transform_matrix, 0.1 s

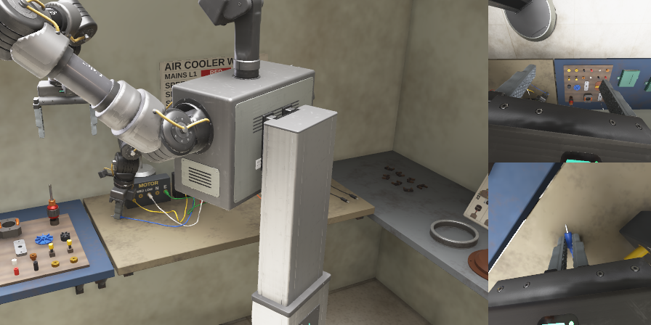R 648 -66 23, 18 10 -98, 47 -88 0, 11. L 359 303 505, 0 0 -100, 64 77 0, 110. Base. Camera -736 1063 969, 55 -74 -39, -80 -60 2
right matrix: 0.863 0.471 0.182 0.648 0.461 -0.882 0.096 -0.066 0.206 0.001 -0.979 0.023; gripper: 0.011
left matrix: -0.766 0.643 0.001 0.359 0.643 0.766 0.001 0.303 0.000 0.001 -1.000 0.505; gripper: 0.110
base: 0.000 0.000 0.000

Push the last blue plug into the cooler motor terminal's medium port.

right matrix: 0.873 0.448 0.192 0.645 0.437 -0.894 0.100 -0.070 0.216 -0.004 -0.976 0.058; gripper: 0.007
left matrix: -0.766 0.643 0.001 0.359 0.643 0.766 0.001 0.303 0.000 0.002 -1.000 0.505
